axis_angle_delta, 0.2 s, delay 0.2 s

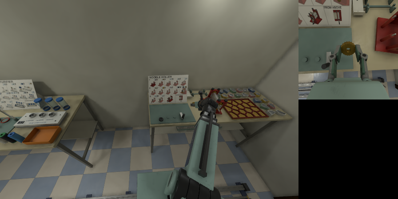R 617 -276 144, 68 -5 -73, -1 -100 6, 39. Base. Camera 37 165 791, 72 -5 -69, -6 -100 0

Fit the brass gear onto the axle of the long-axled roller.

position: -3.2 -9.3 -1.9; rotation: -0.03 -0.99 -0.16 18.6; gripper: 3.0
